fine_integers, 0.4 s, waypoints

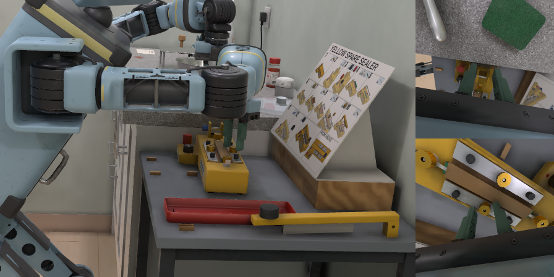R 490 24 87, 0 0 -100, -67 74 0, 30. L 452 259 187, 0 -1 -100, 100 -1 0, 29. Base. Camera 217 -1636 536, 12 96 -25, 99 -10 9
48996,2433,8678,-11285,29292,-35,2990,45222,25889,18704,22298,22051,-72,2947,0,0,0

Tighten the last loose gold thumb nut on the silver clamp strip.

49000,2446,8682,-9542,29971,-66,1011,45208,25902,18703,22298,22052,-71,2947,-1,0,0
